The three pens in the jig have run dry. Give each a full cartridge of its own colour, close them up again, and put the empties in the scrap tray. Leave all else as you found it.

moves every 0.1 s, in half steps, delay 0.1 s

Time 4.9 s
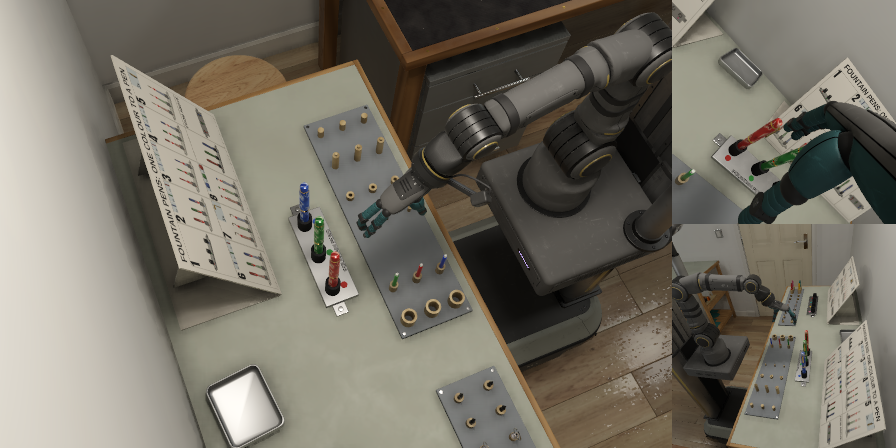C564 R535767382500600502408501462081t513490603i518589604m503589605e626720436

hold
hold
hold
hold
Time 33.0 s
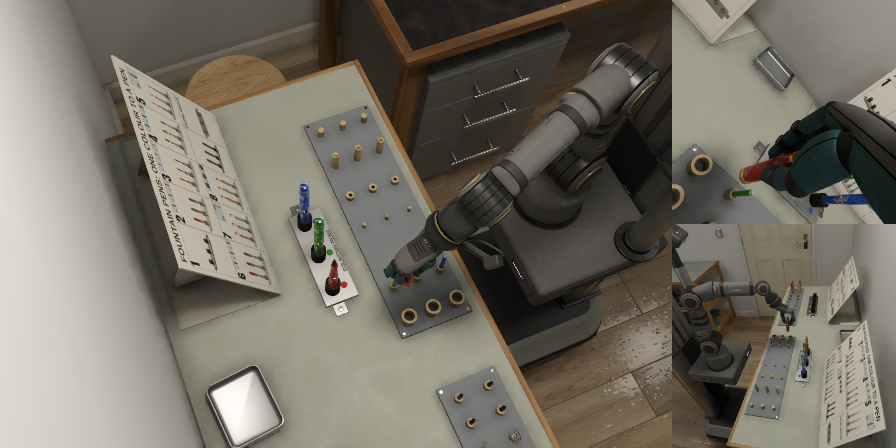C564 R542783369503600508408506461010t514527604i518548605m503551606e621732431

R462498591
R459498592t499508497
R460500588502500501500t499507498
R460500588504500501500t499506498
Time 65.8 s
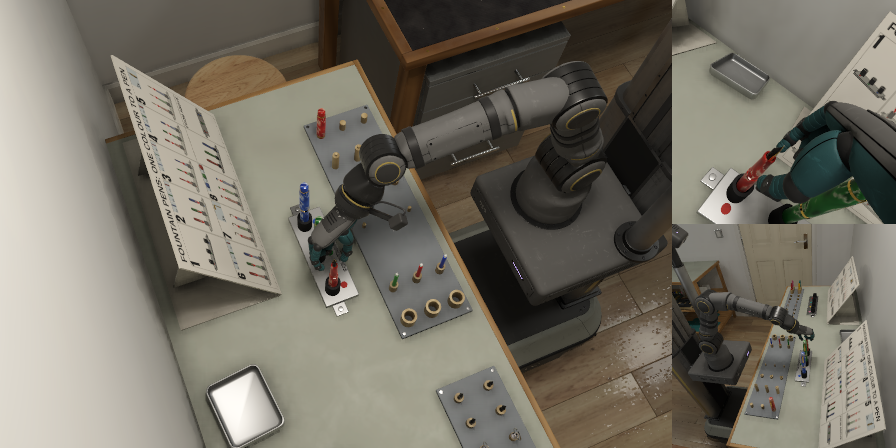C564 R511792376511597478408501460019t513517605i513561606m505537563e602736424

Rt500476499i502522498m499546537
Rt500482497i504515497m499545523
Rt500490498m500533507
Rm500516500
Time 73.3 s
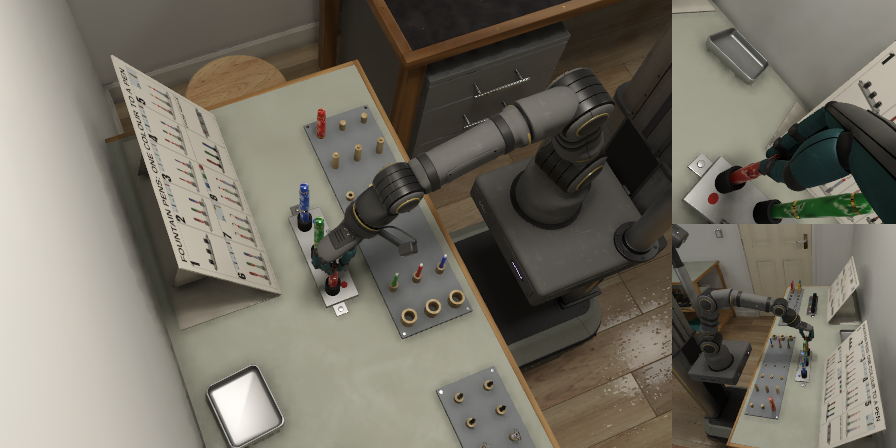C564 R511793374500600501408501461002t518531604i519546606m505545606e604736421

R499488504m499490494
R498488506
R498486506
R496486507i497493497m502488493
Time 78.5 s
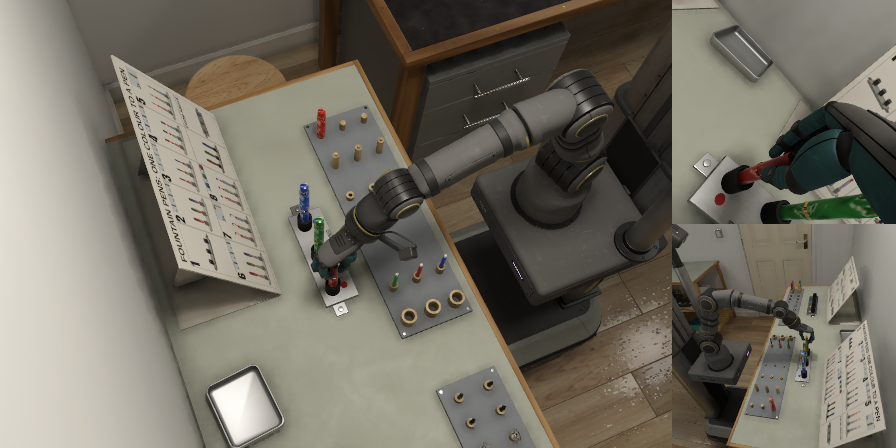C564 R512796374500600501408501461008t513527605i517548605m504547606e603736421

Rt500508498i500497498m500496499
Rt501513496i500494497m500494499
hold
Rt501512497i499494498m500495498
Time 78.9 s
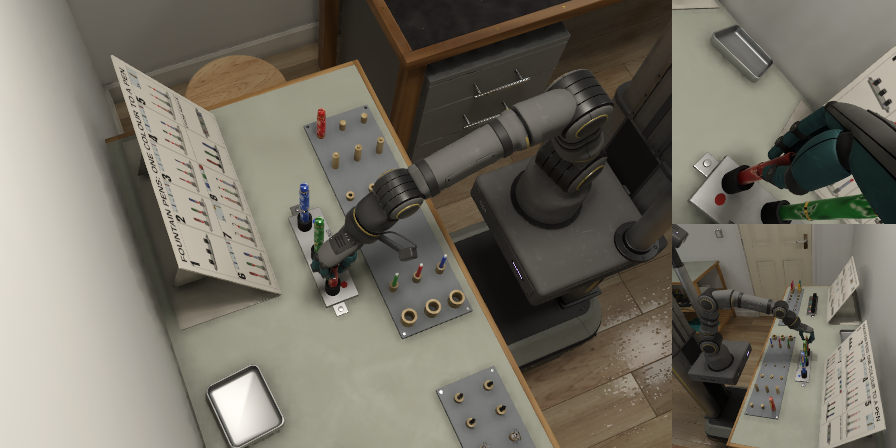C564 R512796373500600501408501461005t513529604i518546605m503547606e603736421

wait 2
Rm501495497
R498500501500498500500
R500498500500488500500
R500498500500478500500
R499498502500468500500
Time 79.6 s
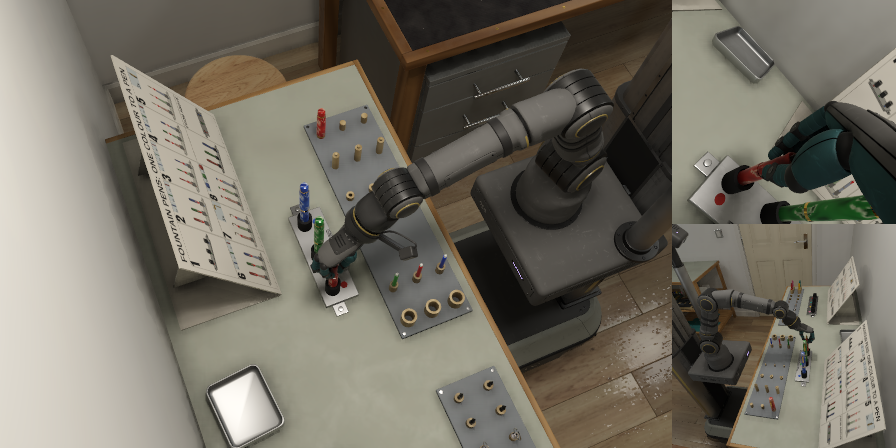C564 R512796373500600501409501458005t513529605i517546605m504547605e603736421

R499498502500464500500
R498498501500462500500
R498498501500462500500t499510496
R498498501500462500500t498511496i500493497m500494498
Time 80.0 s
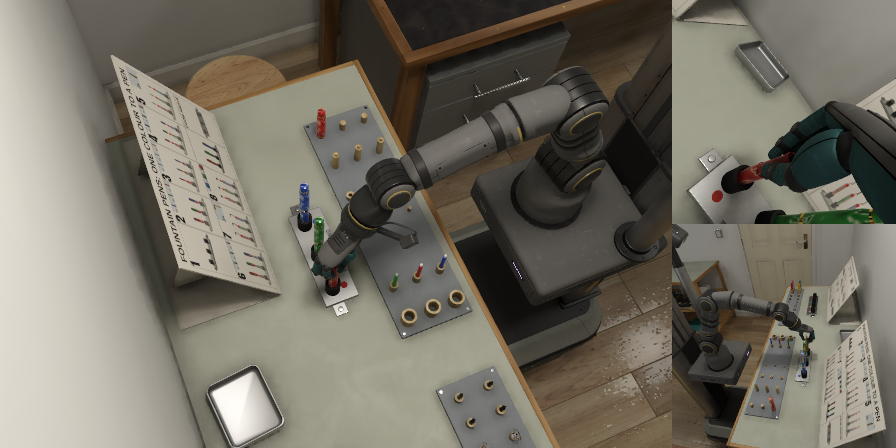C564 R512796374500600501419501442005t515529605i517547605m504547605e602736422

R499498502498462499500t497510496
R499498502498462499500t497512496
R499498502498462499500t497511496
R499498502500472500500t496513495i500493497m501495497
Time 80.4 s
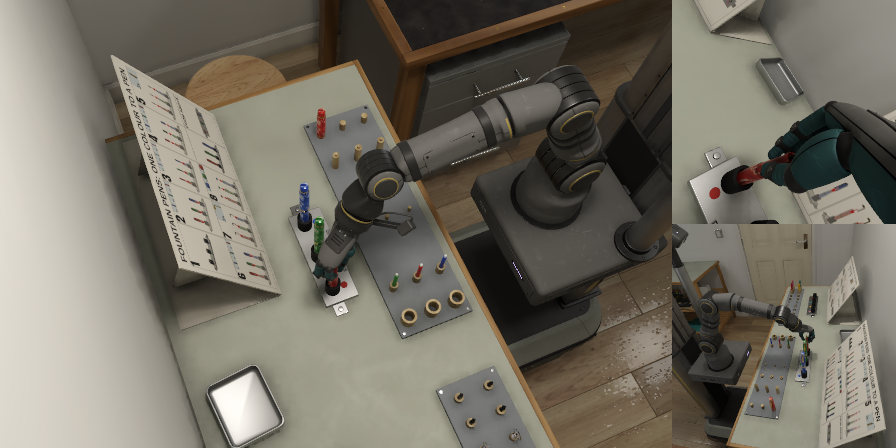C564 R512796374500600501433501426004t515529604i518546605m503546605e599737423

Rt496514495i499492497m501494497
hold
hold
Rt495514494m500493496
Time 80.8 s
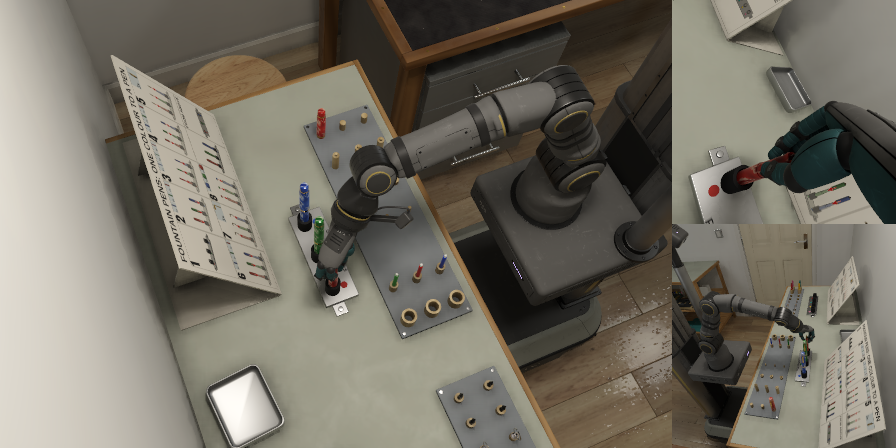C564 R512796374500600501440501420003t516530604i517546605m504546605e597738424

hold
R499498502500502500500
R499496502500514500500
R498496501500528500500t494513495
R498496501500538500500
R498496501500544500500
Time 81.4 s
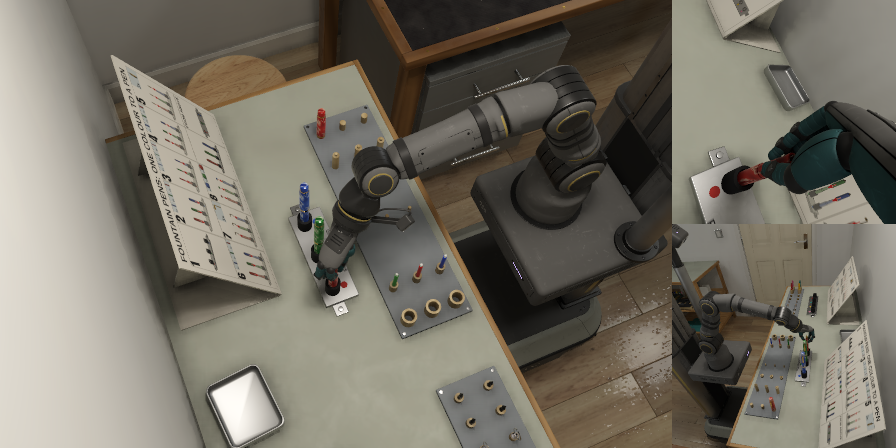C564 R512796374500600501435501424003t515530604i517546605m503546605e598737424

R498496501500546500500
R498496501499546502500
R498496501499546502500t495514495i500493497m501491496
R498496501499546502500
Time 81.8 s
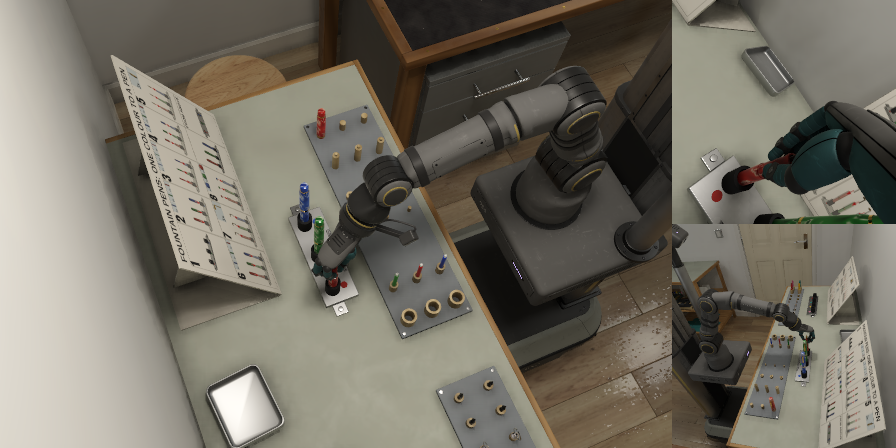C564 R512796373500600501419501441003t513530604i517545605m503546605e602736422

R498496501500546500500
R497498503500544500500
R497498503500532500500t499515494i500496498m501491494
hold
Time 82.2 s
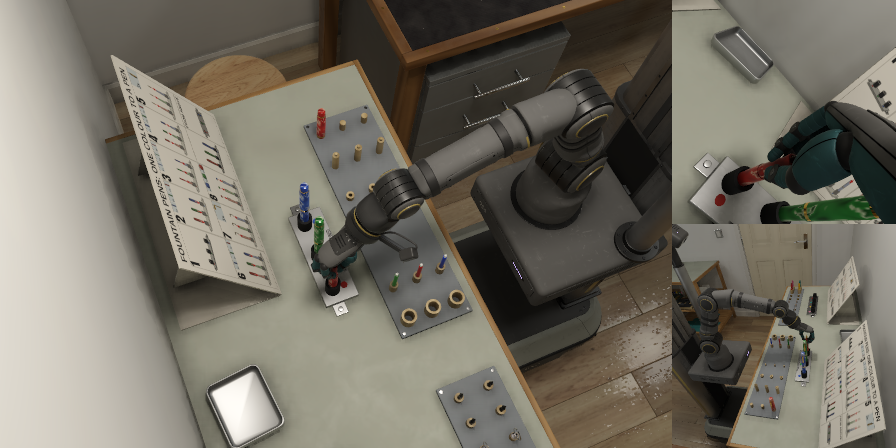C564 R512796373500600501407501463004t511529604i517544604m503547606e604736421

hold
hold
hold
hold
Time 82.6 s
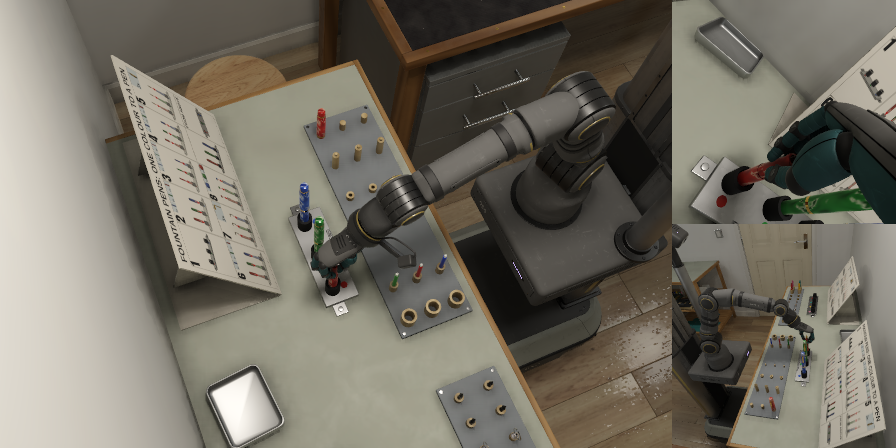C564 R512796373500600501404500471004t510529604i518543604m503547605e604736420

R499500502t501515495i499497499m501490495
hold
hold
hold
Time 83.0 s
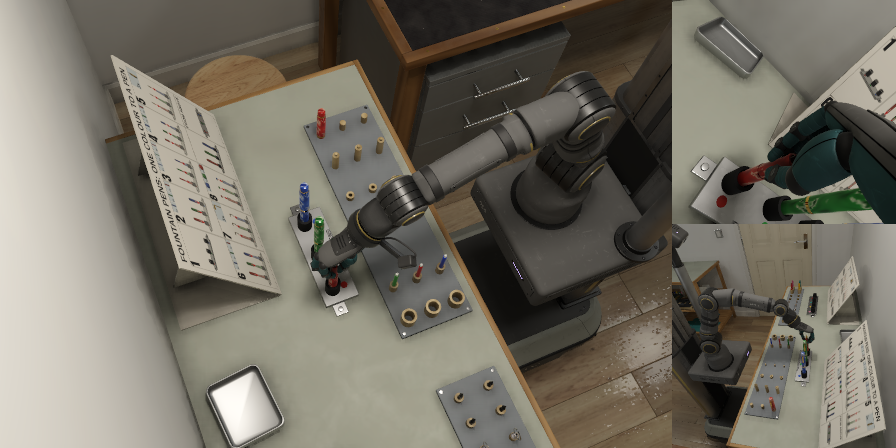C564 R512796373500600501404500471004t510529604i517544604m504547605e604736420

hold
Rt502516495i500497499
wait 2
Rt502511496i500498499m500492496
Rt500503499i500499500m500498499
Rt500499500i500501500m500501500
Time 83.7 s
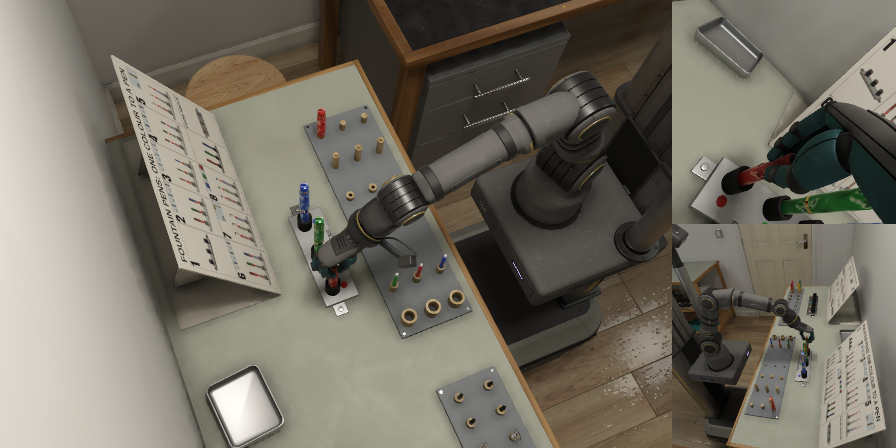C564 R512796373500600501404500471004t511529604i518544604m504547605e604736420

Rt500499500i500502500m500501500
Rt500498500i500502500m500502500
Rt500498500i500503500m500502500
Rt500494500i500508501m500507500
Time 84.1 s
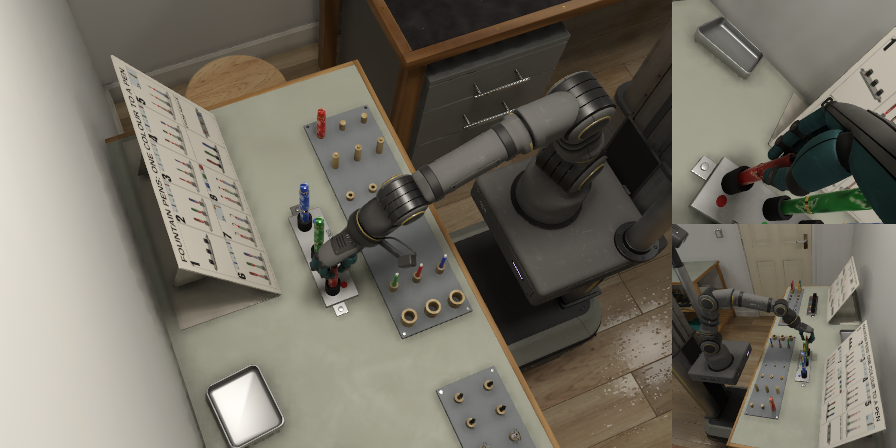C564 R512796373500600501404500471009t511526605i518546604m504550605e604736420

Rt501490500i500516501m500512500
Rt501488500i500517501m500514500
Rt501492500
hold
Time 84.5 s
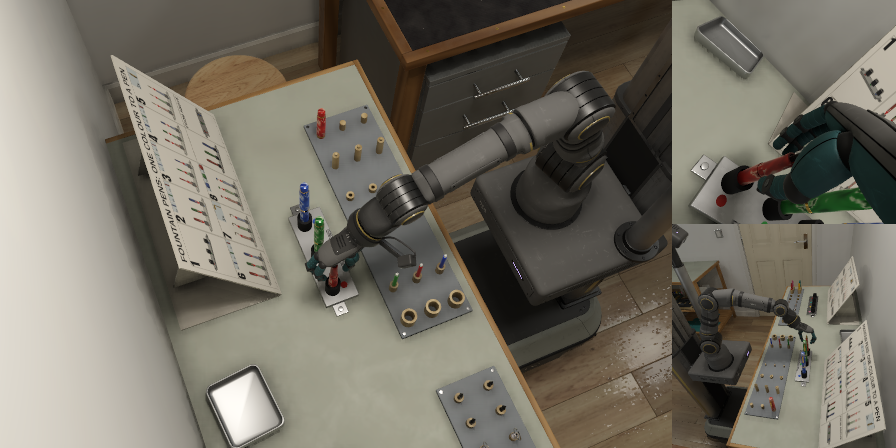C564 R512796373500600501404500471034t512516605i518563606m503563606e604736420

Rt501498500
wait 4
R498498501498500499500
R496496505492498498500
R495494511485494495500
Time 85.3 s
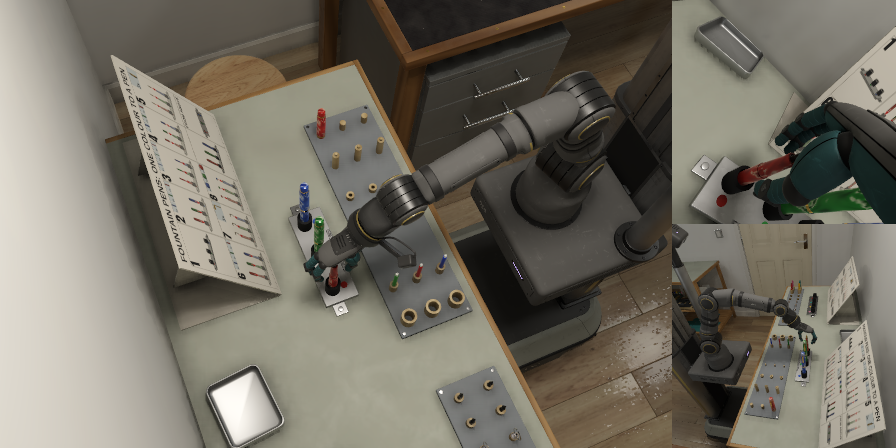C564 R512796373500600501404500470040t513513605i518566606m503566606e604736420

R496492513480492492500
R496492513478490491500
R494494513478490491500
R494496513478490491500
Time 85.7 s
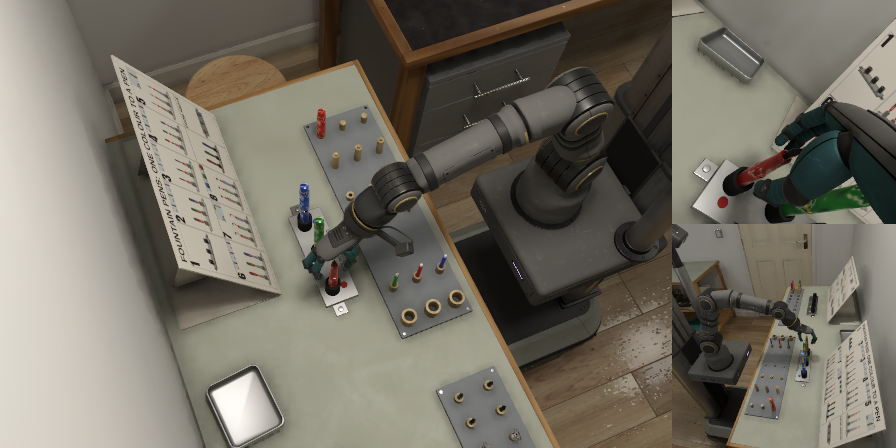C564 R511795375504600492406501467040t513513605i518566606m504566606e604736422

R494496513477490493500
R495496511479492494500
R496496507485494495500
hold
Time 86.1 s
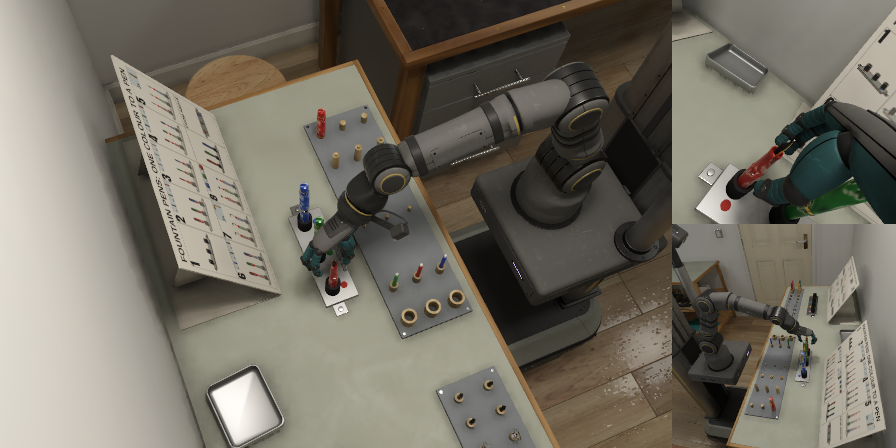C564 R511795376509598481407501462040t513513605i518566606m504566606e602736424

hold
hold
hold
hold
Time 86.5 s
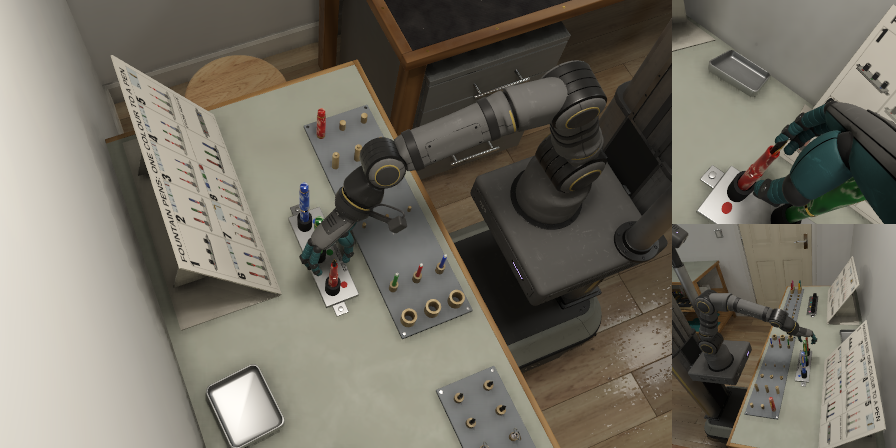C564 R511794376510597477408500461040t513513605i518566606m504566606e602736425

hold
hold
R502500501
R502502501
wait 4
Rt500497500i499504500m500495498
Rt500489501i498512501m500484489
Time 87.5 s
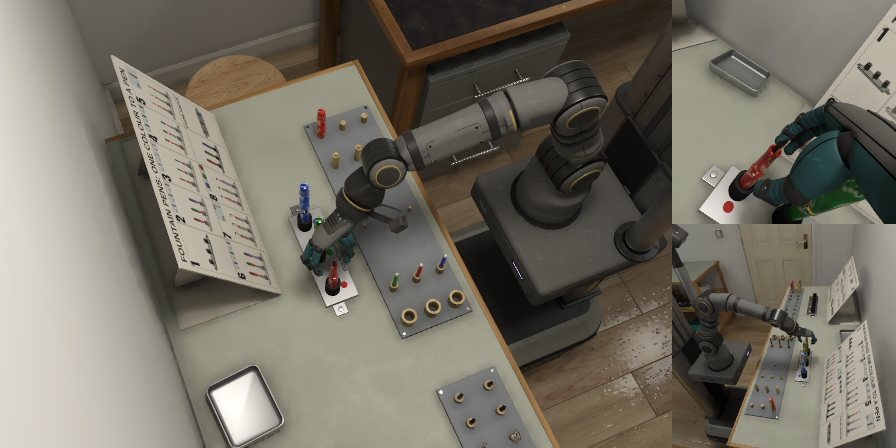C564 R511795376510597477408500461040t513513605i518566606m504566606e602736425

Rt500482500i496519500m501474474
Rt501480499i496518498m501479466
Rm501488473
Rt500493498m501496486
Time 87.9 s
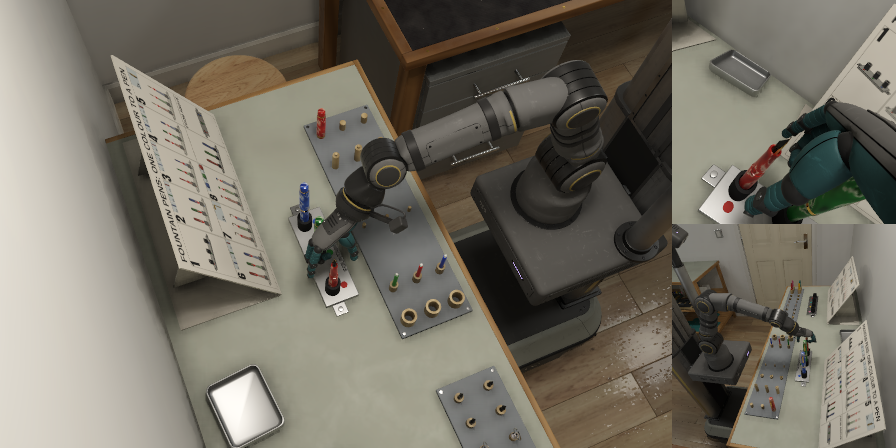C564 R511795376510597477408500461053t513496605i515584605m504540580e602736425

Rm501498494
Rm500500495
Rt500507501i500497501
R499500498t500511498i499492500
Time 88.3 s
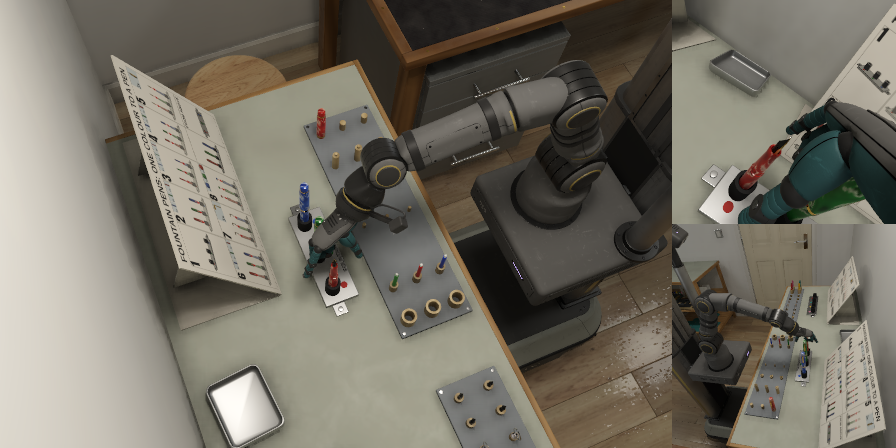C564 R511795376510597477408500461060t513489603i513588604m505536564e602736425

R499502496t500514493i499489495
R502506492t500513487i500488490
R502508492t500511489i500489487
R502510492t500511493i500490491
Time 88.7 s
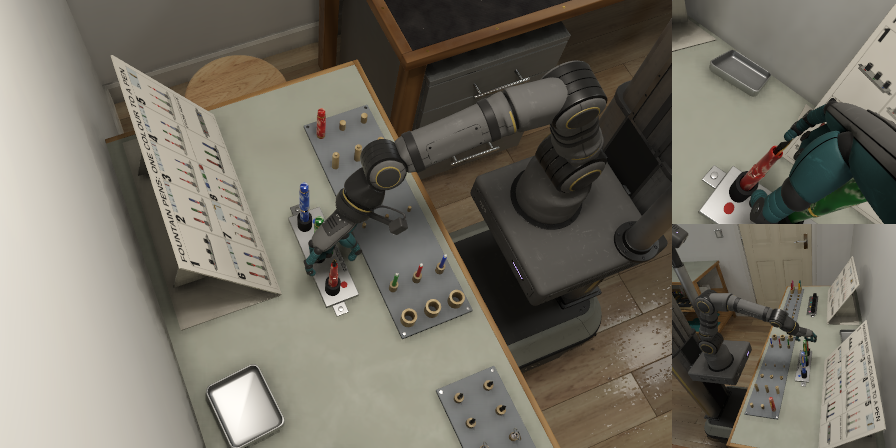C564 R511795376510597477408500461038t513505597i513575600m505537562e602736425

R502508492t500505498i500496498
Rt500502499i501498499m500500499
Rt500502499i500497499m501500500
R498502499t500501499
